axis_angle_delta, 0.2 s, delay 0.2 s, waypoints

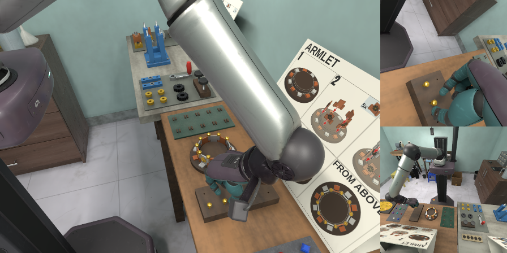R 479 -181 52, 8 7 -99, -59 81 1, 11, tips 15 28 125, 15 65 126, 6 44 74, -10 40 66, -22 39 60. Base. Camera 357 -486 525, 15 75 -64, 97 -24 -7

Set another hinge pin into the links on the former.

position: 0.1 0.1 -1.2; rotation: -0.23 0.95 -0.23 0.2; gripper: 1.1; thumb: 0.1 0.0 0.0; index: 0.0 0.0 0.0; middle: 0.0 0.0 0.0; ring: 0.0 0.0 0.0; little: 0.1 0.0 -0.1
base: 0.0 0.0 0.0
